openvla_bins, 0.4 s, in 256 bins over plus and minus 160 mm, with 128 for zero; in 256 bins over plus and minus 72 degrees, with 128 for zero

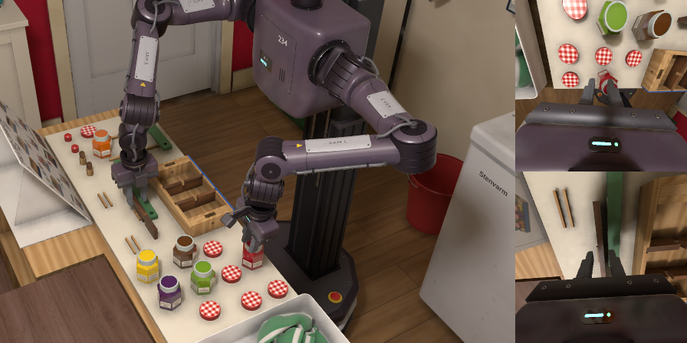R -320 71 1784, -7 76 64, 85 -29 44, 28. L -18 167 1581, -16 65 74, -51 -70 50, 22. Base. Camera 1280, 7 -77 -64

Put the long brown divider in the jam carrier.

127 137 135 128 128 127 0 128 128 128 128 128 128 51 128 128 128
